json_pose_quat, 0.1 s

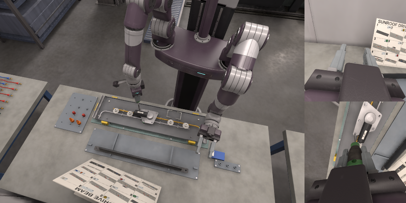R 365 -202 216, -1 0 -100, 74 67 -1, 31. L 506 214 219, 100 6 -7, 6 -100 0, 45. Base. Camera 768 104 1015, -44 -23 -87, -43 90 -2
{"right": {"position": [0.365, -0.202, 0.216], "rotation": [0.003, -0.408, -0.913, 0.004], "gripper": 0.031}, "left": {"position": [0.506, 0.214, 0.219], "rotation": [0.020, -0.732, -0.020, -0.681], "gripper": 0.045}, "base": [0.000, 0.000, 0.000]}

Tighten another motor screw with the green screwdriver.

{"right": {"position": [0.365, -0.201, 0.216], "rotation": [0.002, -0.209, -0.978, 0.004], "gripper": 0.000}, "base": [0.000, 0.000, -0.001]}
